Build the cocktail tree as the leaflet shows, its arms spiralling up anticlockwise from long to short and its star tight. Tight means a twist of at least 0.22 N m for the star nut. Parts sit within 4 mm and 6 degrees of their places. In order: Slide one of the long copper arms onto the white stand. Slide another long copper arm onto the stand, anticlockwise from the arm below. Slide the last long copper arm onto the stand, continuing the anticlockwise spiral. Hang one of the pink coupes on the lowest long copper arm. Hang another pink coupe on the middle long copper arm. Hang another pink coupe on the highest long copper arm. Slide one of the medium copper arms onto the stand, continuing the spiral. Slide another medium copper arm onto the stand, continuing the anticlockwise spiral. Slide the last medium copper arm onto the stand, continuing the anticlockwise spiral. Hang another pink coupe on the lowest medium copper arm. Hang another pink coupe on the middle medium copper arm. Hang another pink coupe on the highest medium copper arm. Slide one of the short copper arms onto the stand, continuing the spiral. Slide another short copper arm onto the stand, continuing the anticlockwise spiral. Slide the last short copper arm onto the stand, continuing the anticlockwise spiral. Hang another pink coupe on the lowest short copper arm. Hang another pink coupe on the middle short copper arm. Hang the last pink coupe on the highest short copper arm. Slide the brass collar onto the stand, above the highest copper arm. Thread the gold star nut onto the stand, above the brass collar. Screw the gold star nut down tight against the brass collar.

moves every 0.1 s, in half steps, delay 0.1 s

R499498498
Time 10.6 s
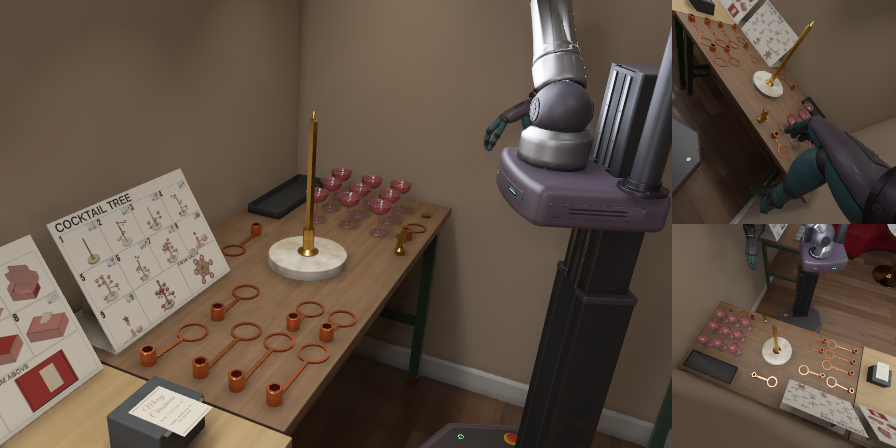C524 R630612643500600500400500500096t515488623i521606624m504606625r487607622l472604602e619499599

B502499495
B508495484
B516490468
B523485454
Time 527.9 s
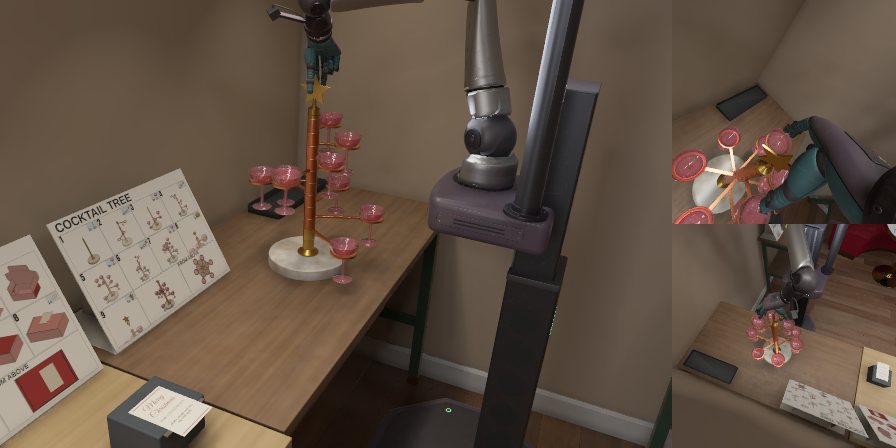C524 R493572615500600499515501599096t515488623i524606624m507606626r490540566l479539559e578505597

R502498500500452500500
R502498500500452502500
R502500499500452502500
R502500499501452502500
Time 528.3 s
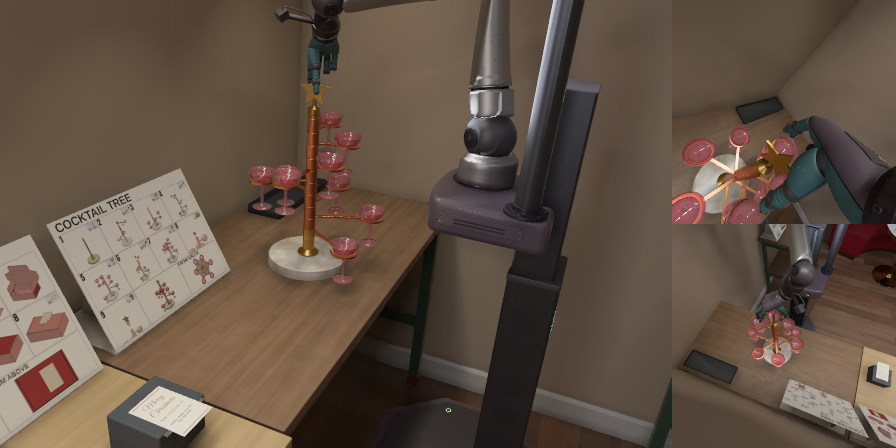C524 R493572615500600499487501599096t515488623i524606624m507606626r490540566l479539559e585502592

R502498499502452500500e540490457
R502498500502452500500
R502500500500452500500
R502500500500452502500
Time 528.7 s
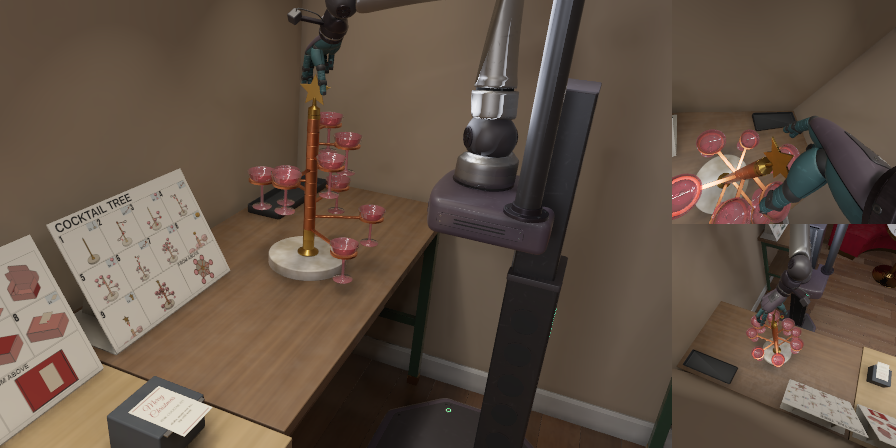C524 R493572615501600500459501591096t515488623i524606624m507606626r490540566l479539559e592500585

R502500499500452502500
R502498500500452502500e499496407
R500498500500452500500e494500426
R500496502500452502500e497502456
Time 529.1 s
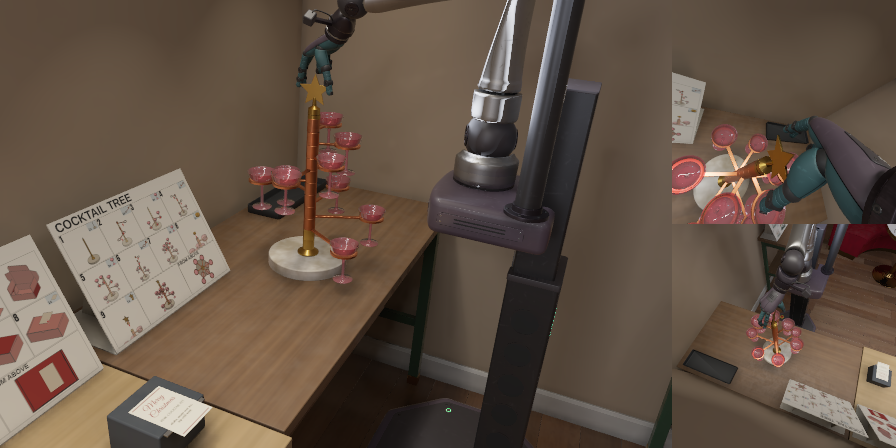C524 R493572615501600499433501574096t515488623i524606624m507606626r490540566l479539559e595499568

R501498502500452502500
R501498502500452502500
R502498500501452502500
R502498500501452502500
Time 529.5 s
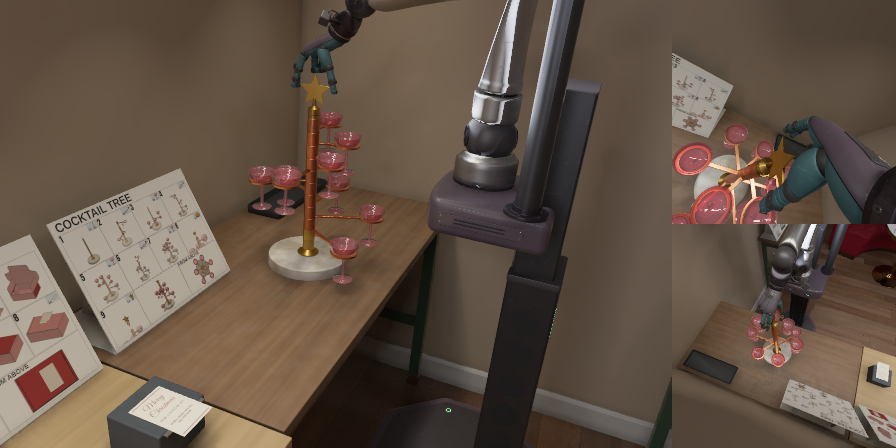C524 R493572615500600499415501552096t515488623i524606624m507606626r490540566l479539559e595499565

R502498500500452500500
R502500500500450500500
R502500500500450500500
R502500500500450502500
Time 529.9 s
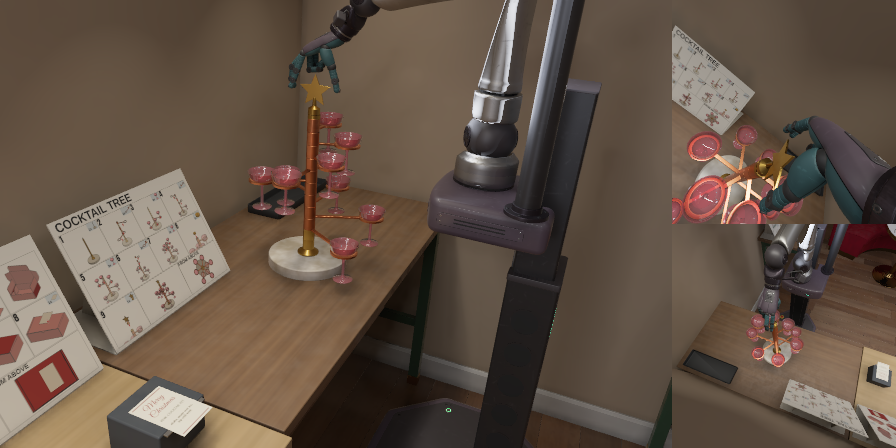C524 R493572615500600500403500526096t515488623i524606624m507606626r490540566l479539559e595499569

R502500500500452502500
R502500500500452500500
R502498500500452500500
R502498499500452500500
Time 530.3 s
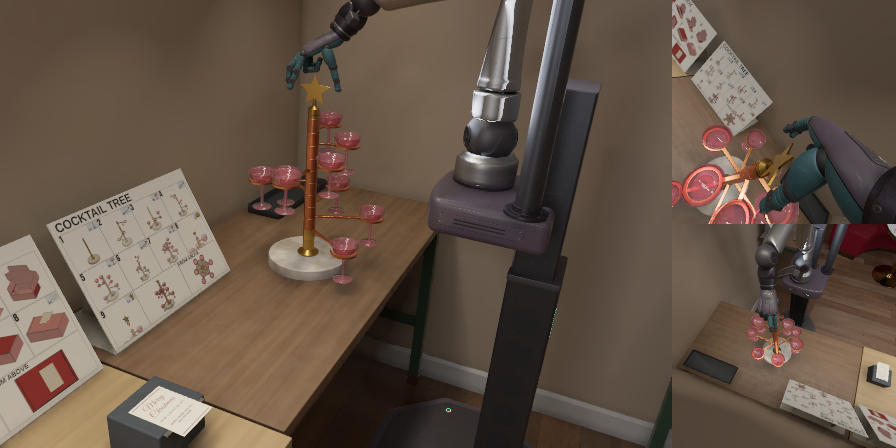C524 R493572615500600500400500501096t515488623i524606624m507606626r490540566l479539559e595499574

R502498499500452502500e501508566
R504500499500452502500e502510571
R504500499500452500500e500512572
R504500499500452500500
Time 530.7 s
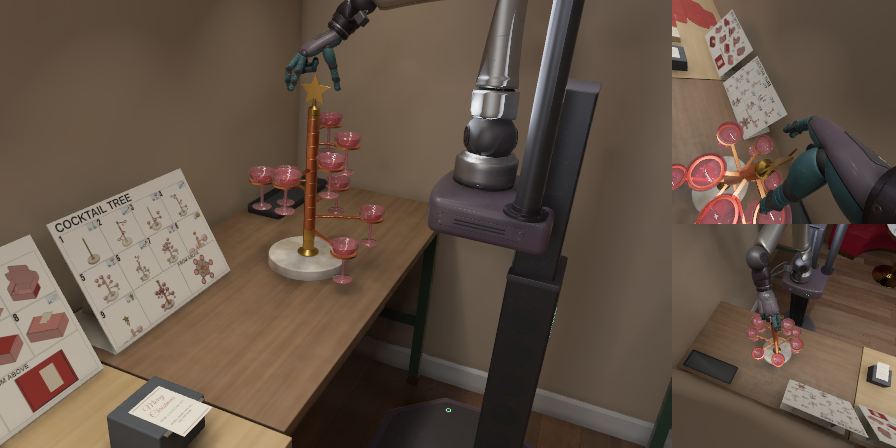C524 R493572614500600500404500473096t515488623i524606624m507606626r490540566l479539559e595500585

R502500499500452500500
R502500499498452500500t500506502i500499501m500499500
R504500501500452500500t500511503i500497501m500497500r500500499l500500499
R504498499500452500500t500509501i500493501m500490500r500500501l500501500
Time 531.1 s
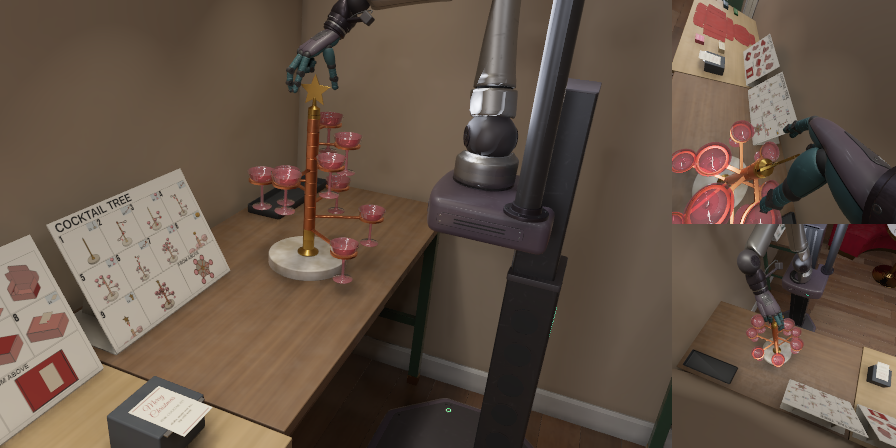C524 R493572614500600499415500447096t515490624i524605625m507606626r490540566l479539559e594503596

R504498499500452500500t500504500i500493501m500490500l500500501
R502498499500452500500t500508499i500488500m500489500r500500501l500500501
R502498499498452500500t500502500i500497500m500499500
R502500499498452500500t500510501i500496501m500496500r500500498l500500498
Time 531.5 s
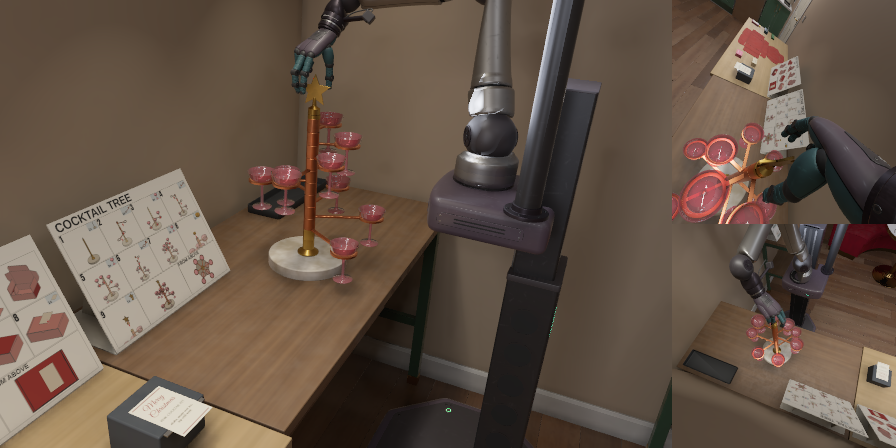C524 R493572614500600500437500423076t515502625i524593626m507594626r490540567l479539560e590508610

R504500499500454500500t500504500i500496500m500495500r500500499l501500500
R504500499500456502500t500509500i500490500m500488500
R504498499500462502500t500507499i500492499m500488500r500500501l500500501
R504498499500470500500t500509500i500491500m500488500
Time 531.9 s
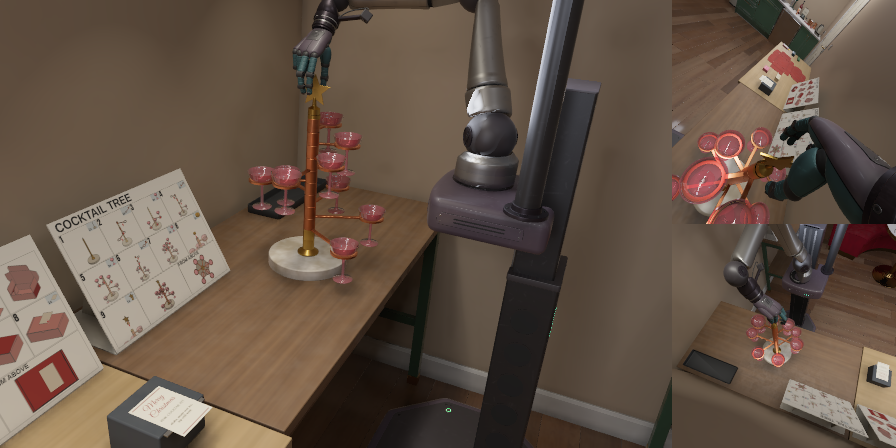C524 R493572614500600499456499410063t515508625i524587626m507586626r490540566l479539560e587512616

R502498499500480500500t500509500i500489500m500488500
R502500499500486500500t500510500i500488500m500493500
Rt500509500i500495500m500494500
Rt500503500i500494500m500496500
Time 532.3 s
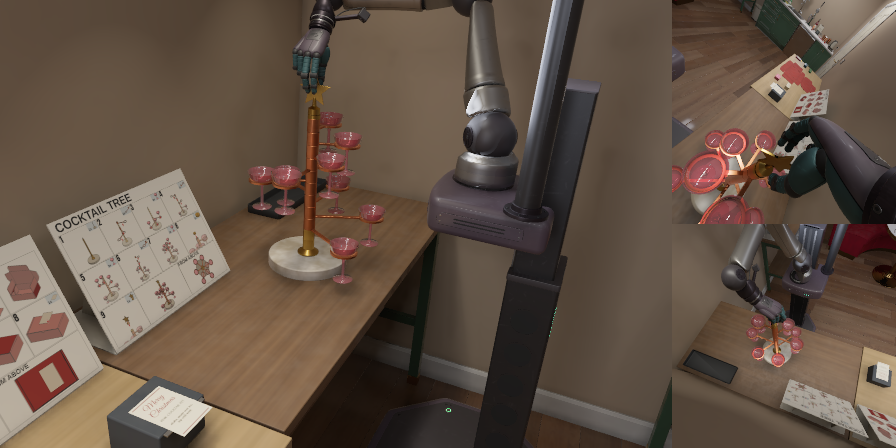C524 R493572614500600499468499405037t515521625i524573626m506573626r490540566l479539560e584515619

Ri500498500m500498500
Rt500506499i500494499m500496499r500500499l500500499
Rt500502500i500499500m500499500r500501500
Rt500505500i500494500m500495500r500501500
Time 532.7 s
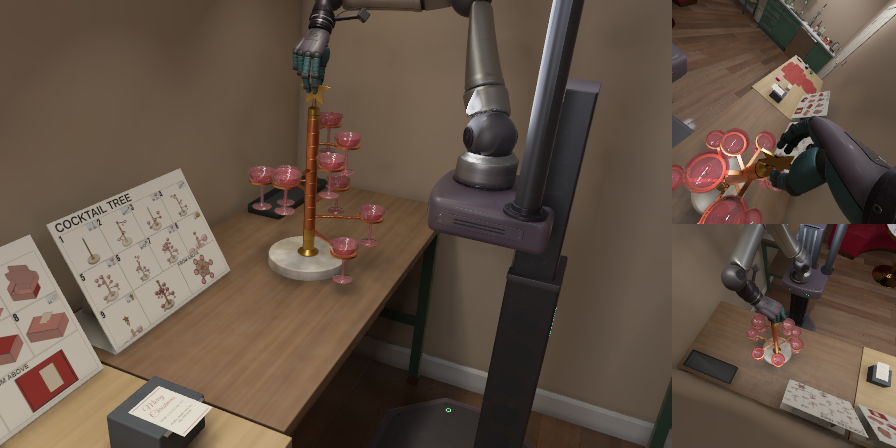C524 R493572614500600499468499405029t515525624i524569625m506569625r490540566l478539559e584515619

Rt500504500m500495500r500500501
Rt500505500i500494500m500495500l500500501
Rt500505500i500494500m500495500
Rt500505500i500494500m500495500
